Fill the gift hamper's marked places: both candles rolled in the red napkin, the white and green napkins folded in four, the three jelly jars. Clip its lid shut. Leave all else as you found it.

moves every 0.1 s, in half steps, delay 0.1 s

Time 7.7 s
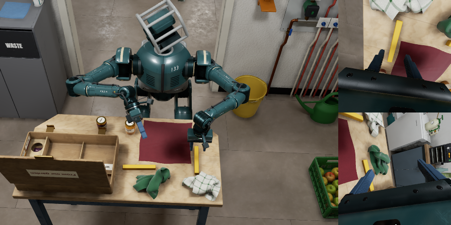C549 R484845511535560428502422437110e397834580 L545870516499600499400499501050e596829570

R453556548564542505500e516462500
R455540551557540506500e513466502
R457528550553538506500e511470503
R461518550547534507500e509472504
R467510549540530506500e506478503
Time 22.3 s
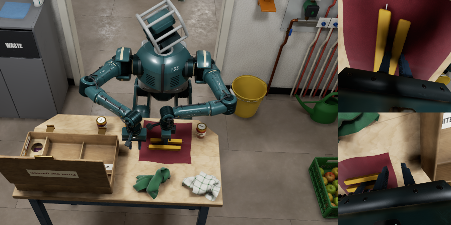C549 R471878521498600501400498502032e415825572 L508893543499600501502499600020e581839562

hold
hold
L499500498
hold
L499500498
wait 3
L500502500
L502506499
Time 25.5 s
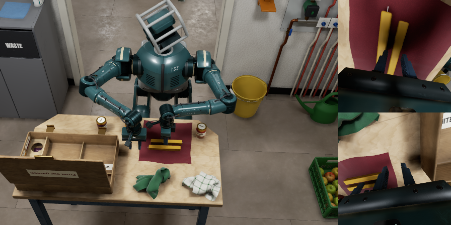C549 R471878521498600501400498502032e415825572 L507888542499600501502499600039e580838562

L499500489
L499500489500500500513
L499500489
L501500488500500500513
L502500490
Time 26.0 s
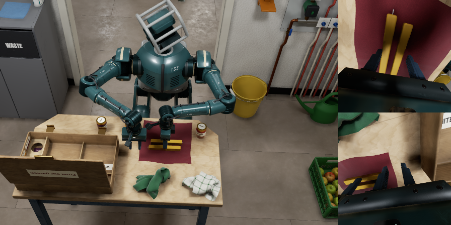C549 R471878521498600501400498502032e415825572 L507888540500600501502499600066e579838562

L501506493
L500518496
L501526497
L501528497
L499520498
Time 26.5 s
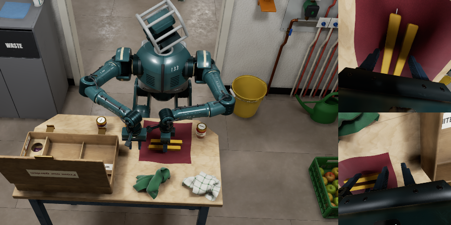C549 R471878521498600501400498502032e415825572 L507892538500600501502499600072e578840562

L500510500
hold
hold
hold
L500500500500500500497
hold
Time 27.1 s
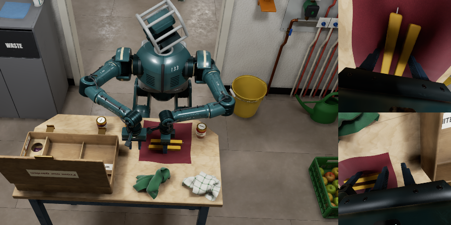C549 R471878521498600501400498502032e415825572 L507894538499600501502499600072e579841562

L500500500500500500497
hold
L500500500500500500497
hold
L500500500500500500497
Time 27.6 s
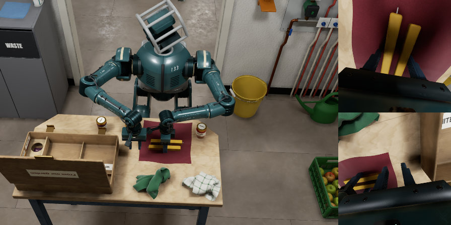C549 R471878521498600501400498502032e415825572 L507894538499600501502499600064e579841562

hold
L500500500500500500497
hold
L500500500500500500497
hold
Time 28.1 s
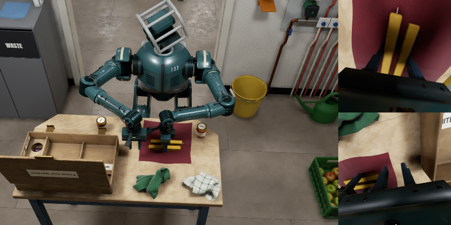C549 R471878521498600501400498502032e415825572 L507894538499600501502499600055e579841562

L500500500500500500497
hold
L500500500500500500497
hold
L500500500500500500497
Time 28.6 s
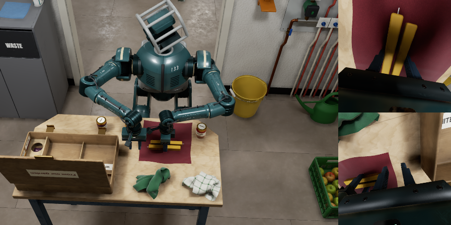C549 R471878521498600501400498502032e415825572 L507894538499600501502499600049e579841562

hold
L500500500500500500497
hold
L500500500500500500497
hold
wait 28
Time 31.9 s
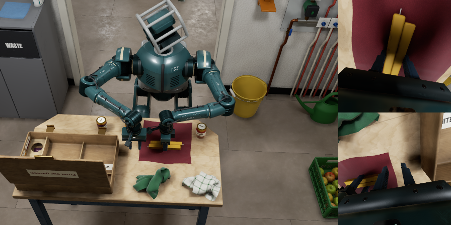C549 R471878521498600501400498502032e415825572 L507894538499600501502499600042e579841562

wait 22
L500498500500500500503
L500498500501500502512
L501496502
L501494502
L502472499
L504452498
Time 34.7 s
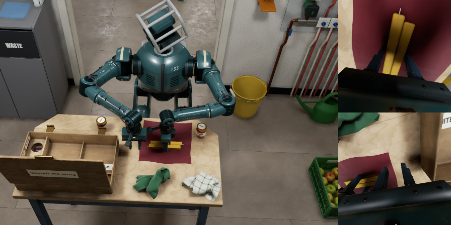C549 R471878521498600501400498502032e415825572 L507893538499600501502499600054e579841562

L504464498
L502488499
hold
hold
R502502499 L508500494500486500503e506490503
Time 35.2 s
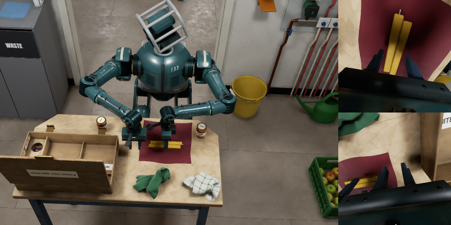C549 R471878521498600501400498502032e415825572 L508887538499600501502499600054e579838562

R505506497500500500504 L516498487500474500500
R505508497 L520496483500470500494
R505506497 L521498484500470500493
R505504497 L521498484500470500500
R506504499 L521498484500470500500
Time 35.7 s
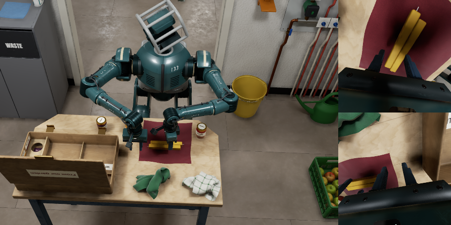C549 R472880520498600501400498502036e416825571 L513886535498600501478499598050e582837563

R505506497 L521498484500472500500
R505506497 L522500486500472500497
R505506497 L522500486499470498500
R505506497 L521498484499470498500
R505506497 L523496483500472500500
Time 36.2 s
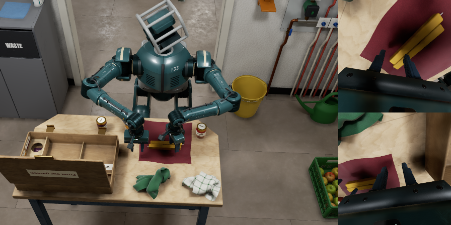C549 R474881519498600501400498502036e417826570 L518886530499600500452499588047e585837564

R504506498500500500505 L524498485500472500497
R504506498 L522500486500470500500
R505508497 L519502485500470500500e509494504
R508508498500500500497 L515504485500470500500
R510508497 L510504485500472500500
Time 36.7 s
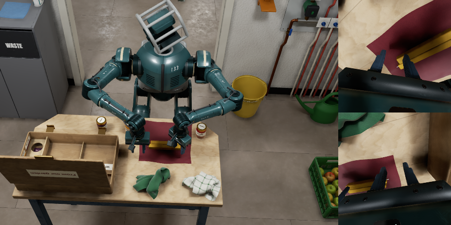C549 R475883519498600501400498502041e418827569 L524886526499600500430499571044e588836565

R509510495 L510504488500472500500
R510510497 L510504488500470500503
R510510497 L511504487500470500500
R510510497 L511504487500472500495
R510510497 L510504485500472500500
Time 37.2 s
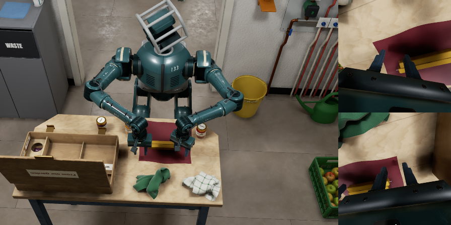C549 R478886518498600501400498502038e421828568 L527887523499600500413499549045e589837566

R511510499 L509504486500470500500
R511510499 L507504487500470500500
R511510499 L509504486500470500500
R510510497 L511506487500472500500e500496500
R510510497 L511508487500472500503e500498500
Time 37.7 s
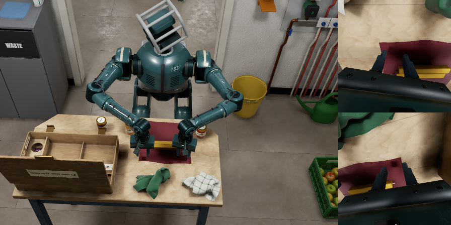C549 R481888517498600501400498502038e423830567 L530888519499600499403499522040e589838565

R510510497 L509506486500470500500e497498499
R510510497 L507506487500472500495
L503500494500484500500
L502500499
R500500500
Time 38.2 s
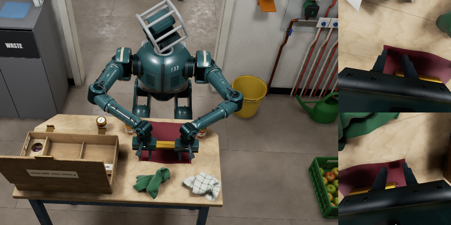C549 R483891517498600501400498502038e425831566 L532889516499600500400499501038e588837565

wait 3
R499510498 L498510496
R500520496 L499520494
R502524495 L501524493498500501500
R503522496497500499500 L502522495
R501514497 L501514497
